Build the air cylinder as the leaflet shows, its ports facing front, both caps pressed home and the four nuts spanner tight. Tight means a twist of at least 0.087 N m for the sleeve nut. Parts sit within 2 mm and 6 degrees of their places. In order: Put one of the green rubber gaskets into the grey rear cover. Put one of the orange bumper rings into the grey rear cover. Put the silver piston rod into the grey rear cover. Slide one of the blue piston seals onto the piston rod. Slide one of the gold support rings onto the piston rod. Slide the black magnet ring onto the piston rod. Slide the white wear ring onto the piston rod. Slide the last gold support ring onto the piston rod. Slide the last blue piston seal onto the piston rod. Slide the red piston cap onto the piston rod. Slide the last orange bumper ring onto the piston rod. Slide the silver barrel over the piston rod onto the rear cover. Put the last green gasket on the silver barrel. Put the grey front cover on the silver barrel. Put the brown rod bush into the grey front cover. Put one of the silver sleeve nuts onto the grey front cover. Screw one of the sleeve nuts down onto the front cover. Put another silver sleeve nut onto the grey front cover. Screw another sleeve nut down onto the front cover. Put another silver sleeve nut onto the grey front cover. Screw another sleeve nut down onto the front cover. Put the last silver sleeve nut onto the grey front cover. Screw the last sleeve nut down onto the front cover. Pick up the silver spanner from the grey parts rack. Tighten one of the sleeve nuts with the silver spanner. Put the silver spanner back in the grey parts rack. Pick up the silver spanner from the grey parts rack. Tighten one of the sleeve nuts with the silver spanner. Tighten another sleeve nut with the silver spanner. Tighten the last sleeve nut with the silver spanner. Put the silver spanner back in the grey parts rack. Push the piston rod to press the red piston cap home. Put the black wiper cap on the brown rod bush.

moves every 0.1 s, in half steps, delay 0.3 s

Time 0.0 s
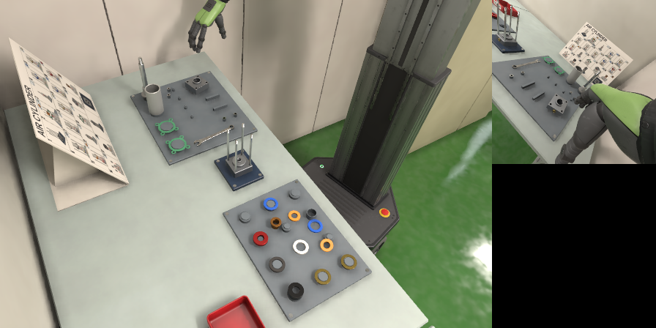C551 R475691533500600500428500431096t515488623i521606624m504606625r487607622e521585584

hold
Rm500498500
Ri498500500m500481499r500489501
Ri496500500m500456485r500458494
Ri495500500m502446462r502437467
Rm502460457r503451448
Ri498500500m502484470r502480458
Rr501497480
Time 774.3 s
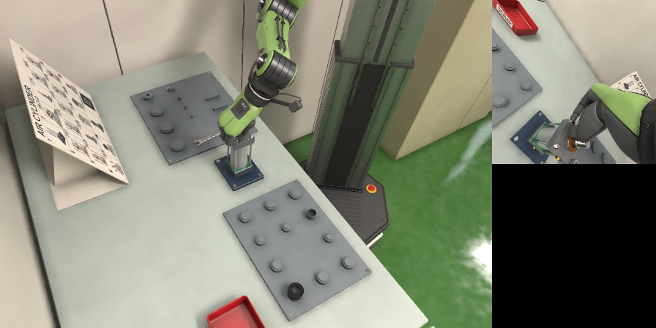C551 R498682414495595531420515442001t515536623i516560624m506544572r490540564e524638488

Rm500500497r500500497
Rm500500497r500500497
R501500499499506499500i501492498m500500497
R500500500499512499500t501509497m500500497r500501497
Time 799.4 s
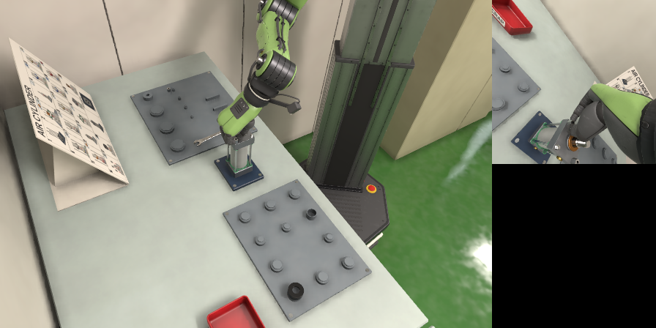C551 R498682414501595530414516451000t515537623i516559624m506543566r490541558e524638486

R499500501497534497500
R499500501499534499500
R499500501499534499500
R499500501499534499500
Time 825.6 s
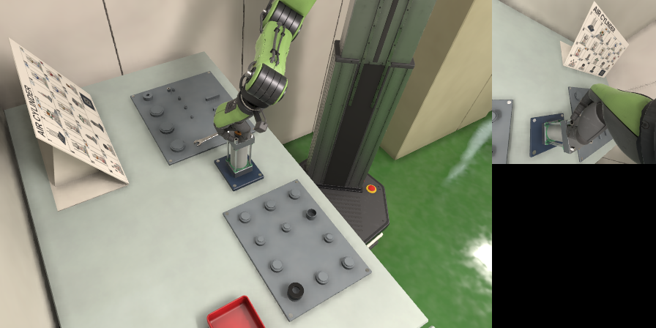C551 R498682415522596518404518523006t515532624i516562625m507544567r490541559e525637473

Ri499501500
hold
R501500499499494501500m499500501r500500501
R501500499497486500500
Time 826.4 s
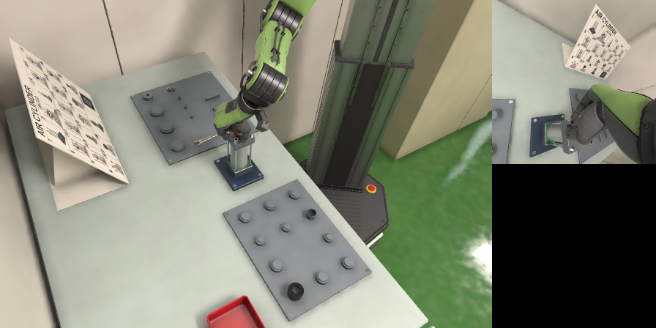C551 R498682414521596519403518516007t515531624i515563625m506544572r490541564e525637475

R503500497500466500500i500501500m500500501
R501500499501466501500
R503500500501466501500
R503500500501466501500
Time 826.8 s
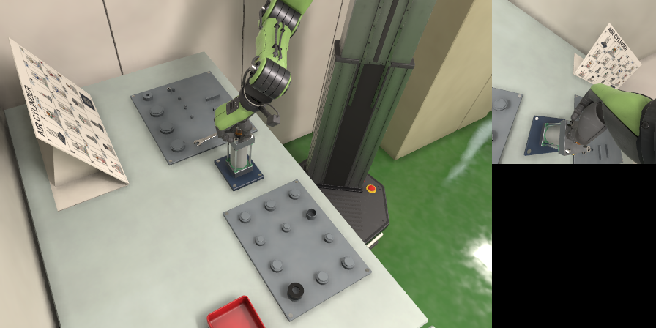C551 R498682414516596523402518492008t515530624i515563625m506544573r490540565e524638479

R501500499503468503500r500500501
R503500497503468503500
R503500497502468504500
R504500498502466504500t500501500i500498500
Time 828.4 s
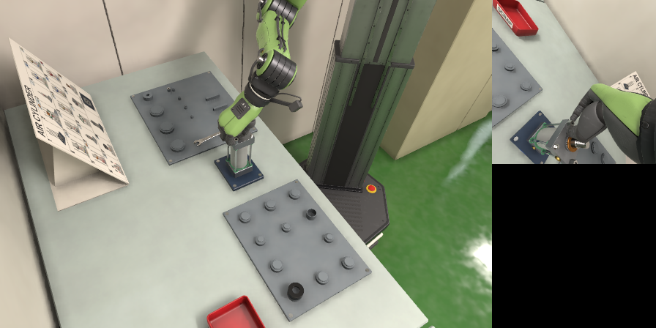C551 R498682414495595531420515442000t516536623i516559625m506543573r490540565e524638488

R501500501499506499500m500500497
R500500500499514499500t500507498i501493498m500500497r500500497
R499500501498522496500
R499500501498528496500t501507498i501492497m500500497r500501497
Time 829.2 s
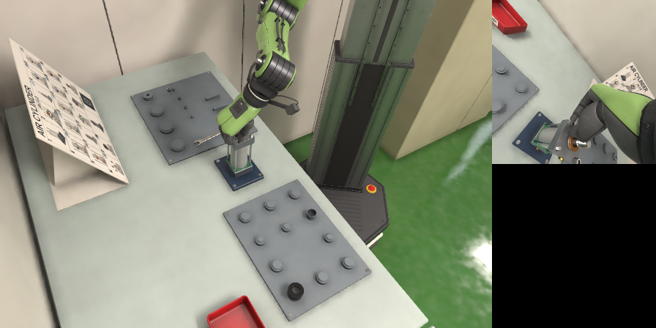C551 R498682414503595530412517456000t515536623i516558625m506544566r490541558e524638484

R499498501499534499500t501509497i502490497m500501499r500501499
R499500501499534499500r500501499
R499500501499534499500
R500500503500534500500
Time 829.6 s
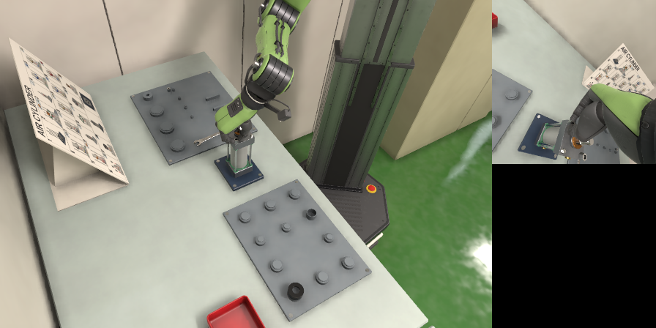C551 R498682414512596526404518479000t515536624i516558625m507545563r490542556e524638481

R500500503500534500500t501510497i501490496
R499500501501534499500i501489496
R501500501503530500500
R501500501501522501500t501505498i501494498
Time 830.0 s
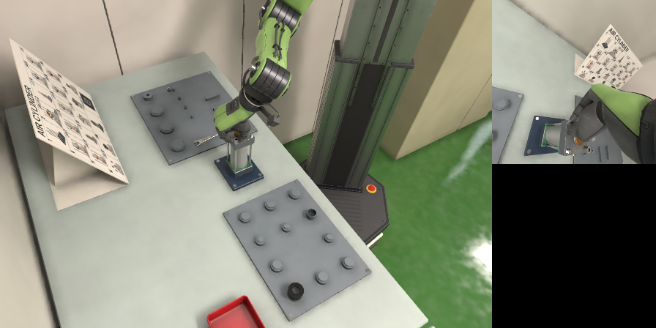C551 R498682414518596521402518503000t516538623i517556624m507545563r490543556e525637477

R500504503501512501500t501500500i500497499
Rt500494502i500502500r500500501
Rt499492502i499506501m500499502r500499502
R504508501500500500500t499493502m500499503r500499502
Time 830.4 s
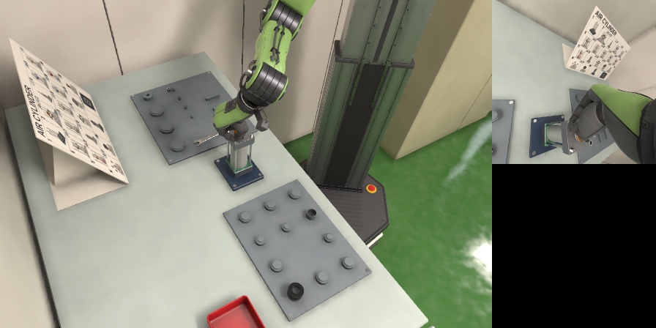C551 R498682414522596518404518522000t516544621i517554624m507545563r490543556e525636473

R500502500500500500500
Rt501497500i500502500m500500503r500499503
R500500500m499500503r500499503
Rt500497500i499502500m499499504r500499504
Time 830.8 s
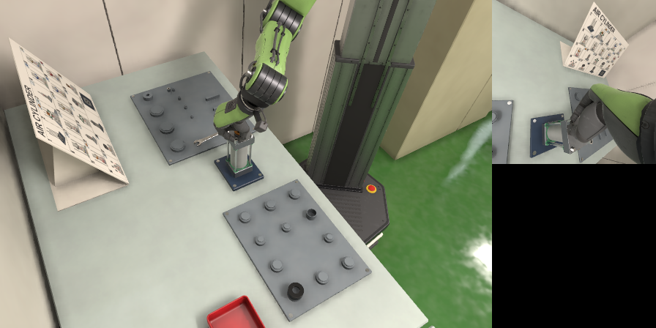C551 R498682414522596518404518523001t515536623i516560624m507544565r490542557e525637473

Rm500499504r500499504
Rt500498501m500500503
Ri500501501
Rt500499501m499500502r500500502
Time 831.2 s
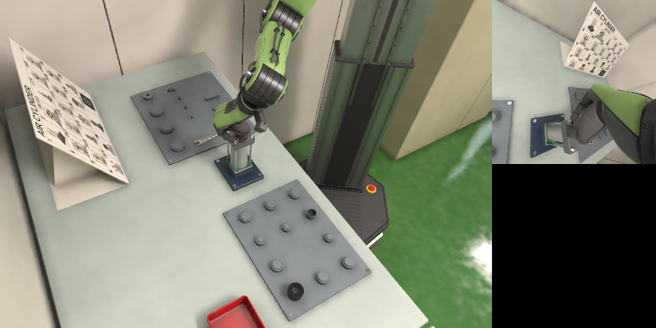C551 R498682414522596518404518523005t515533623i516561624m506543569r490541561e525637473

hold
R501500499500494500500t500499500i500501500m500500502
R501500499499486499500r500500501
R501500499497476500500
R500498500499470499500
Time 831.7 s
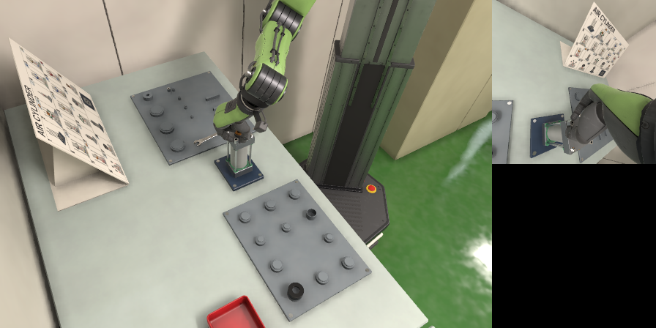C551 R498682414522596518404518523007t515531624i516563625m506543573r490540565e525637473

R500498500500466500500
R501500499500466500500
R504502498500466500500
R503500497501466501500
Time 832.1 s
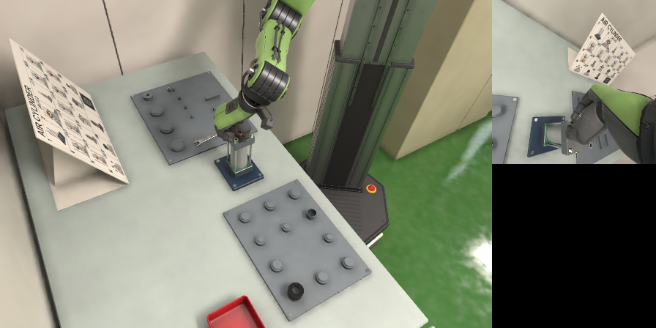C551 R498682414519596521402518505009t515530624i516564625m506543574r490540566e524637477

R501500499501466501500
R503500500501466501500
R504500498503466503500
R504500498503466503500
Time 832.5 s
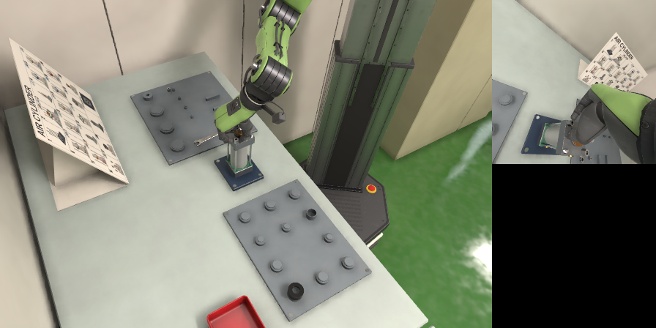C551 R498682414513596525403518483009t515530624i516564625m506543574r490540566e524638480

R504500498502468504500
R503502500502468504500t500502500i500498500
R501500499503472503500t500503499i500497499
R501502499503478503500t500501500i500499500
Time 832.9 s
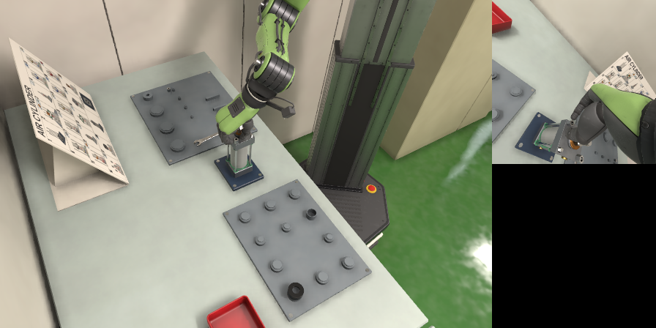C551 R498682414504595530411516458009t515530624i516564625m506543574r490540566e524638485

R501502499501488501500t500502499i500497499
Rt500507498i500493498m500500498r500500498
Rt501511497i501489497m500500497r500500497
Rm500500497r500500497
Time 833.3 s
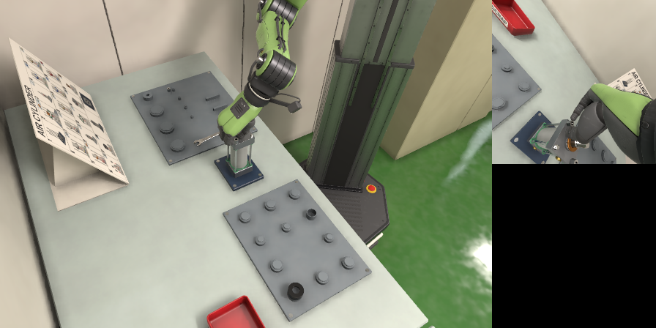C551 R498682414496595531420515442006t515532624i516562625m507544574r490540566e523638488

R501500501t501507498m500500497r500500497
Rt500502500i500499500m500500497r500500497
R499506504501506499500i500499500m500500497r500500497
R499508504500514497500t500501500i501497499m500500497r500500497
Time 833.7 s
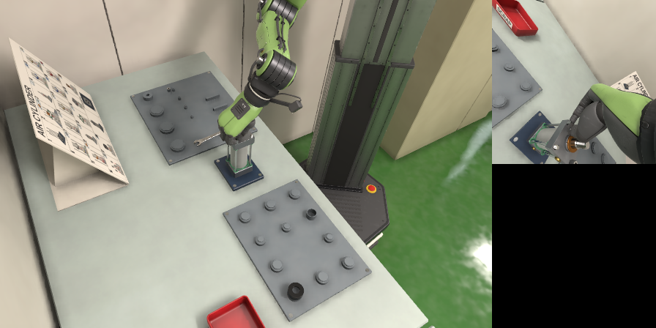C551 R498682414495595531420515442000t516540622i517554623m507544571r490540563e523638487

R499510504498522496500t500502500i500497499m500500497r500501498
R499508504498530496500t500500501i500499500m500500497
R500508506498534496500t500500501i500498500r500502499
R500510506498534496500t500502499i500497499
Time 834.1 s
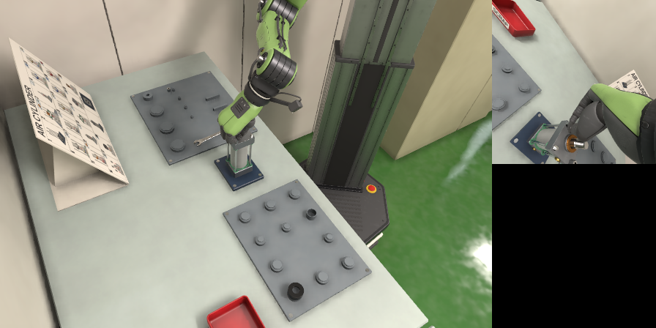C551 R498681414498595530417515447000t516542622i517553623m507544567r490540559e523638486

R499508504498534496500t501505498i501494498
R497508506500534497500m499501499r500501499
R499510507500534497500t500504499i501493498
R499512507500534497500m500501498
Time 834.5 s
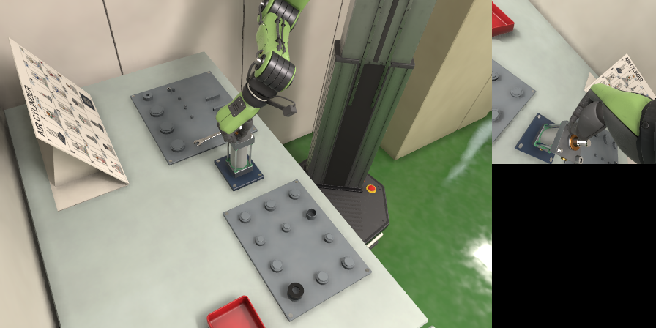C551 R498681414507596527407517467000t516542622i517554623m507544565r490542557e524638482

R500512506500524497500r500500499
R502512504501512499500
R503510503
Rt501504499
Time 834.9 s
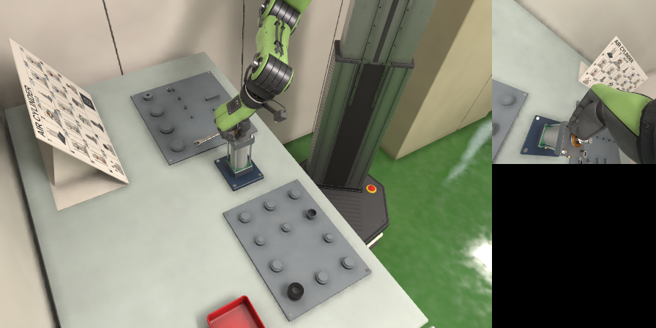C551 R498681414514596523402517489000t515543621i517552623m507545563r490543557e524637479

Ri501496498
Rt500501500i500499499m500499502r500499501
Rt500493501i499506501m500498506r500499505
Rt500487503i498512503m499500508r500496507
Rt500486503i498513503m499501507r500498507
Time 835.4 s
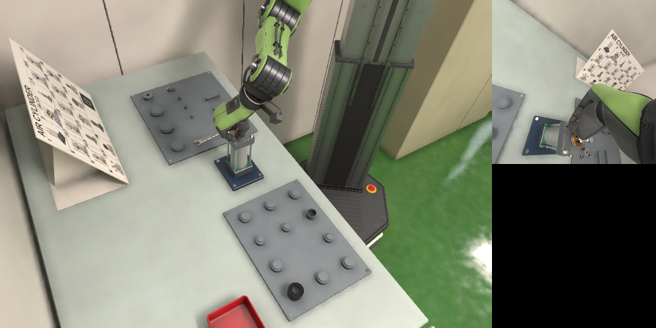C551 R498681414515596523402518492000t515544622i517551623m507545563r490543556e524637479

Rt500489502i498515503m500500506r500499506
Rt500496500i498516503m500500502
Rt500499500i498517504m500500501
Ri497518504m500499501
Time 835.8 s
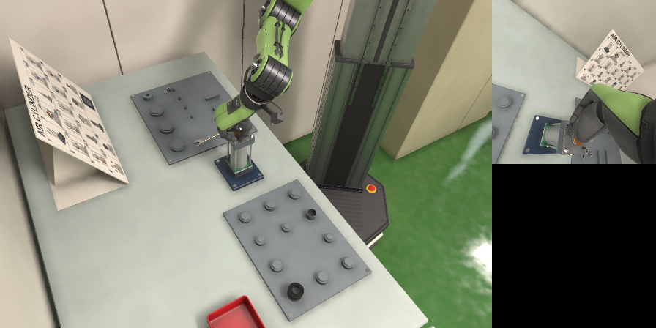C551 R499681414515596523402518491004t515531624i517555623m506545571r490540564e524637479

Ri500501500m500499501
Ri500494499
Ri501493499
hold
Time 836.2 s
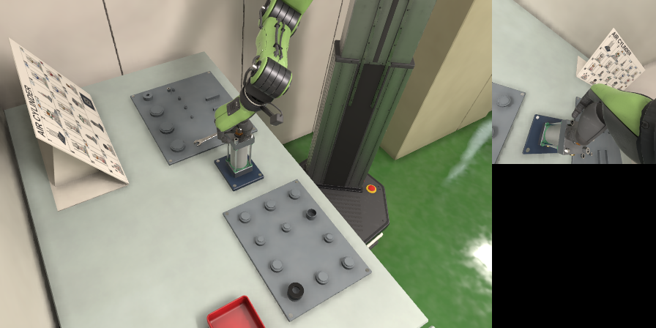C551 R498683414516596524402518492015t515528624i514572627m506544574r490540566e525638479

hold
R500494497496498502500
R503484497493494505500
R496474502493490507500
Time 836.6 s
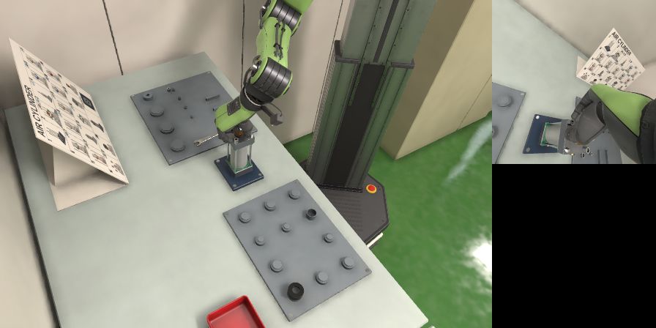C551 R499682414516596524402518492011t515529624i515566626m506543574r490540566e525638479

R486468504492484512500
R473468497491480513500
R467474489491478513500
R467480483494476513500
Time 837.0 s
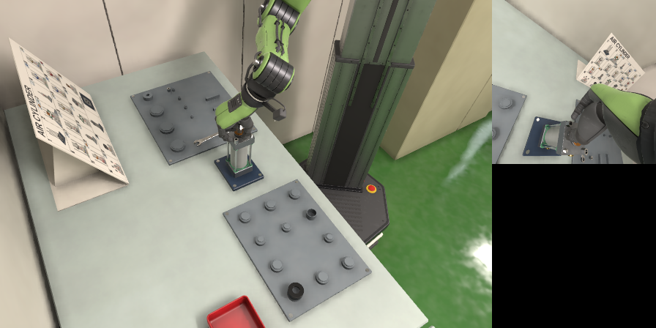C551 R498679414512597521402515487011t515529625i515565626m506543574r490540566e523637481

R467484483494476513500
R467488486494476513500
R467496492494476513500
R469510502494474513500
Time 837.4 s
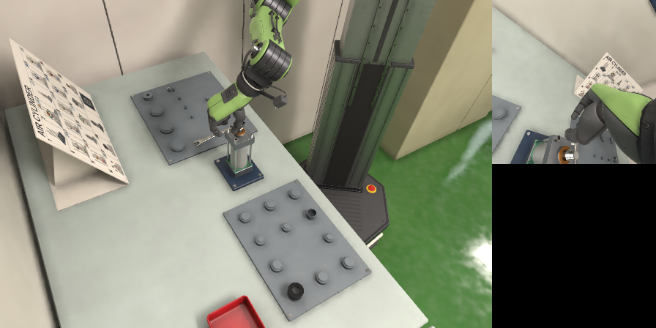C551 R490673412499599516405504469011t515529625i515565626m506543574r490540566e517634487

R468520509496474513500t500499500i500501500
R468530517498474511500
R470534521499474510500
R471536523499472510500
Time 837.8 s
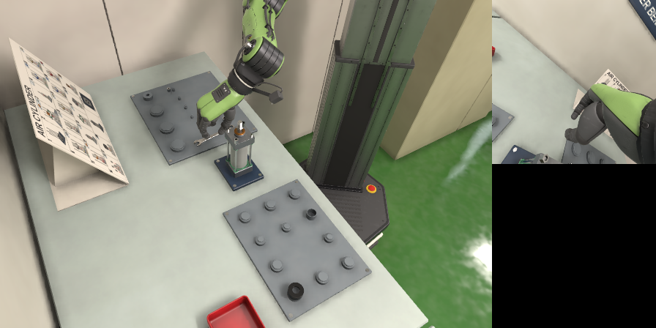C551 R483674411487599510412493452011t515529625i515565626m506543574r490540566e513630493

R473536524499472510500
R470538530499472507500
R471538536499472507500
R471540538500472506500
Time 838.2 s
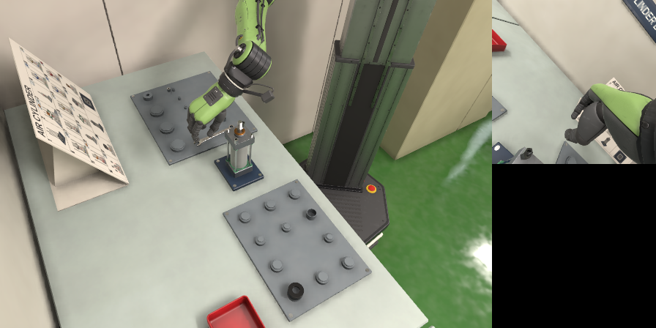C551 R477680414479597507422488438012t515528624i515566626m506543574r490540566e510627500

R471538541502472504500t500499500
R470538548500472503500
R468540554501472501500i500501500
R466538561504472501500
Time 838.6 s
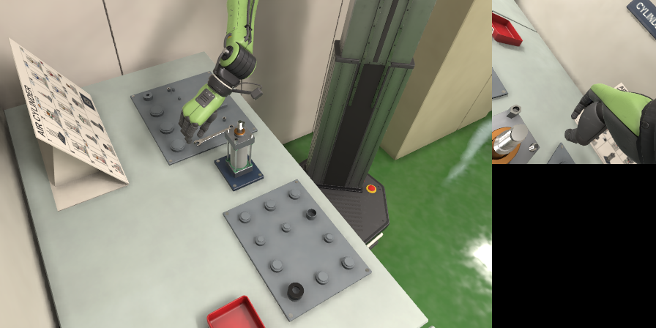C551 R470689422473596502439484422012t515528624i515566626m506543574r490540566e505620510

R465534566504472501500t500499500
R467530570506474500500
R470526572506476500500i499501500
R471522574506478500500
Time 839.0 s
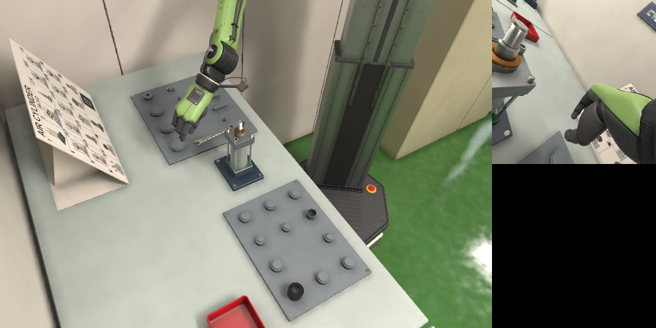C551 R463697434471596498457485411013t515527625i516567626m506543574r490540566e502613517

R472516577507478501500
R472514579508480500500i500501500
R473510578508480500500t500499500
R475506579507480501500
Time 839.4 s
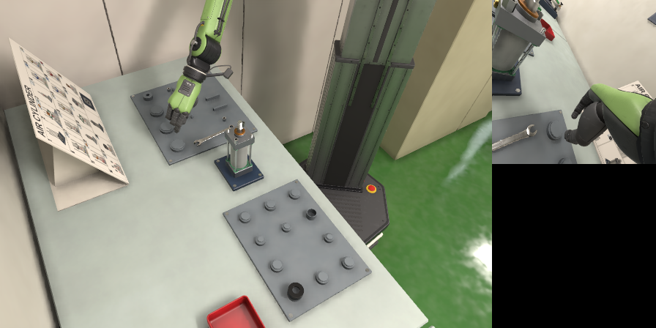C551 R457702447472596497471488405014t515526625i515567626m506543574r490540566e500609520

R476504578507482501500i500501500
R475500579507484501500
R477498579506484500500
R479496580504484501500
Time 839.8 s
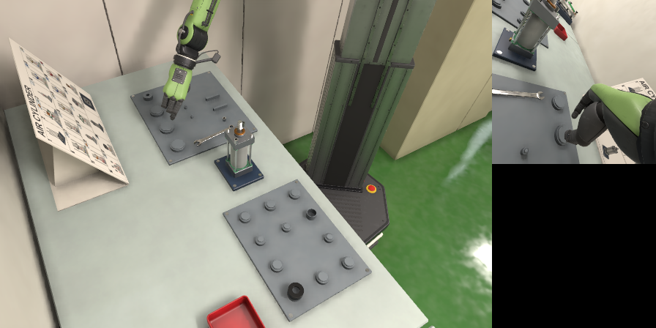C551 R450704465472596498488495401015t515525624i515568626m506543574r490540566e498603523

R480494582504484501500i500501500
R479488580503484503500t500499500
R479486580502486504500
R484484577500488503500
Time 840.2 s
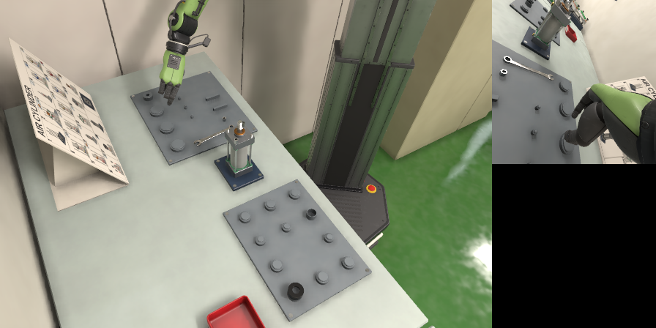C551 R445704482472596498500498400016t515525624i515569626m506543574r490540566e498602525

R490484571500490503500
R493486558500492503500
R495490541500494503500
R497494521501498501500
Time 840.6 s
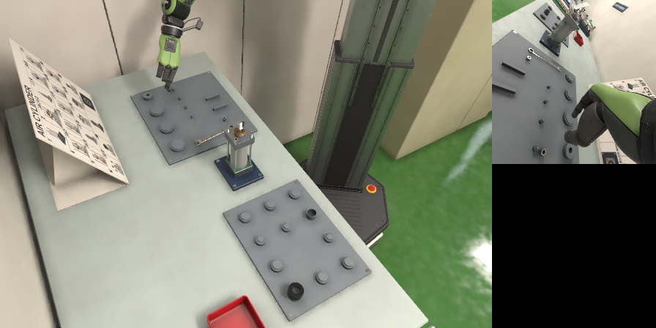C551 R441701499470595496510499401017t515524624i515569626m506543574r490540566e500602527

R499498507
hold
hold
hold
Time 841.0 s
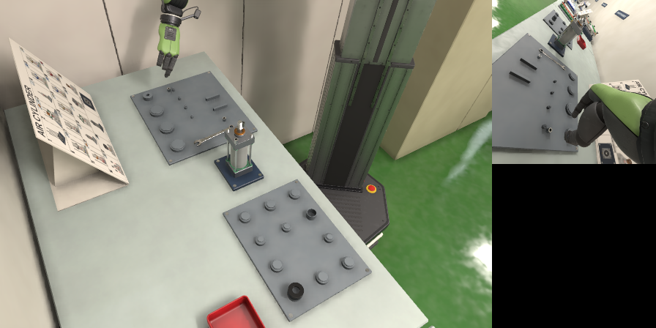C551 R440699506469595495513499401017t515524624i515569626m506543574r490540566e500603528

R500508500e500508500
R500524500e500524500
R500540500e500540500
R500546500e500546500
R500544500e500544500
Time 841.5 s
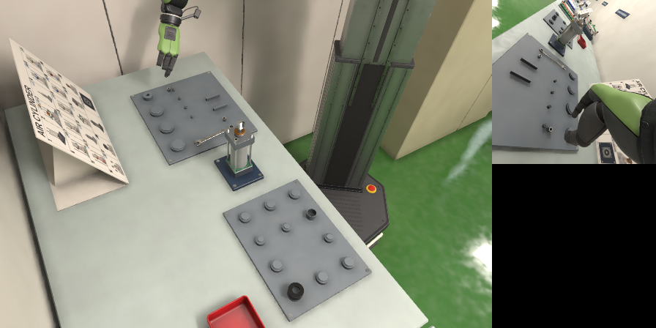C551 R441700506469595496513500401017t515524624i515569626m506543574r490540566e500605528

R500532500e500532500
hold
hold
hold
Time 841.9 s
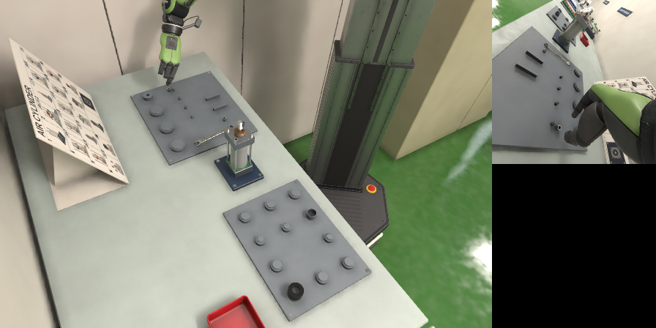C551 R441710506469595496513500401017t515524624i515569626m506543574r490540566e500614528

hold
hold
R499504501500504500500
R497506500500508500500t501501500i500499500
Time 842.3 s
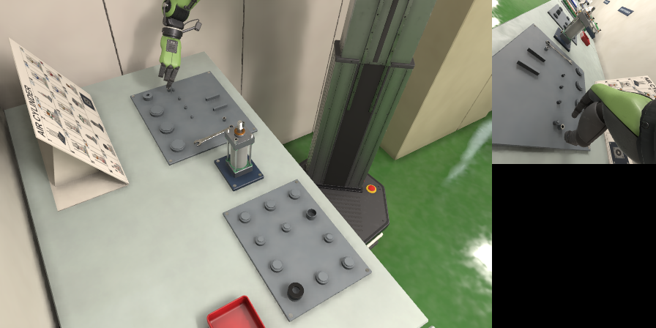C551 R441710506469595496513500401017t515524624i515569626m506543574r490540566e500614528

R497512500500512500500
R500518500500514500500i500499500
R503522500500516500500t500501500i500499500
R501522499500514500500i500498500
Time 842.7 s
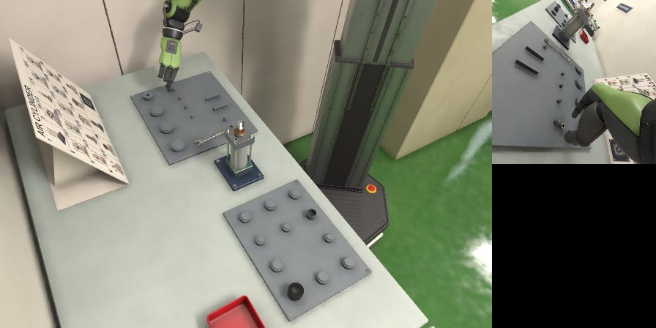C551 R440712506469595497508500400016t515525624i515569626m506543574r490540566e501615527

R500518497500514500500t500505499i500494499m500500499r500500499
R500516500500514500500t500501500i500499500m500500501
R500514500500510500500
R500510500501508501500m500500501
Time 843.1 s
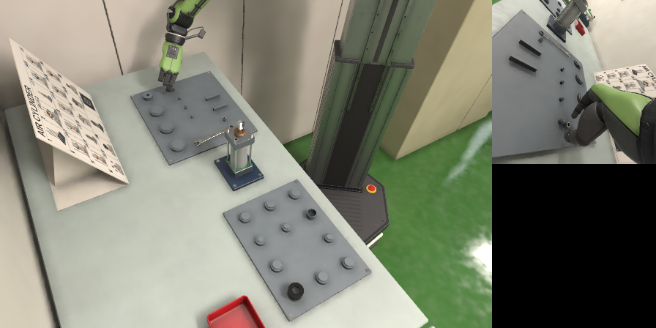C551 R440716506469595500497500400013t515527624i515566625m506543574r490540566e502618527

Rr500500501
R500502500
hold
hold
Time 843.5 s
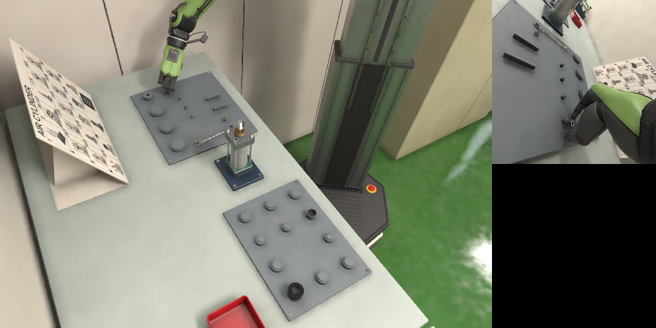C551 R440718506469595503492500400013t515527624i515567626m506543575r490540566e503620527

Rt500505500i500494500
hold
Rt500505500i500494500
Rt500505500i501493500
Rt500504500i501493500
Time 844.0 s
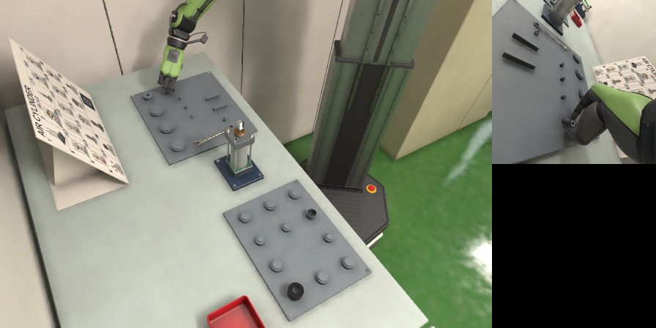C551 R440718506469595503492500400008t515530624i515563626m506543575r490540566e503620527

Rt500504500i501492499
Rt500505500i501492499
Rt500503499i501495498m500500499r500500499
Rt501508497i502491497m500500497r500500497
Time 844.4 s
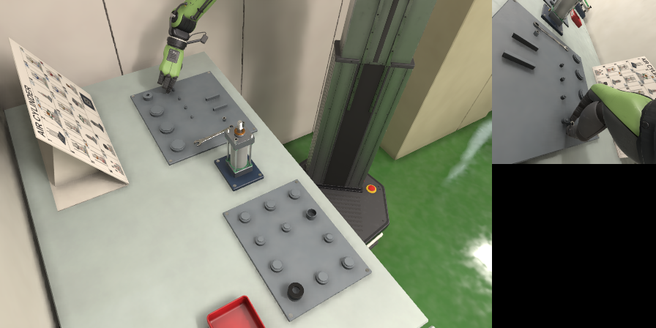C551 R440718506469595503492500400001t515535625i516557626m506543575r490540566e503620527

hold
Rt500509497i501491497m500500497r500500497
Rm500500497r500500497
hold
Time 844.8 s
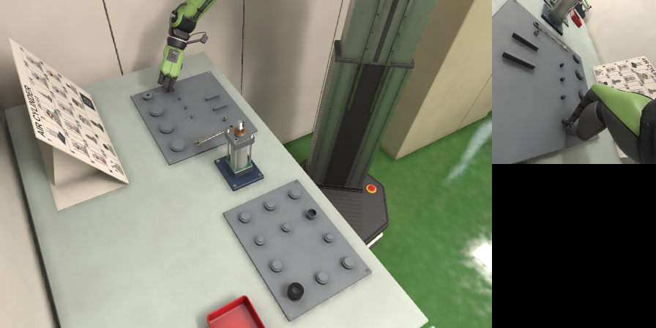C551 R440718506469595503492500400000t515535624i516556626m506543573r490540564e503620527

Rt501508498m500500497r500500497
hold
R500496500t502508498m500500497r500501498
R501482501e500482500
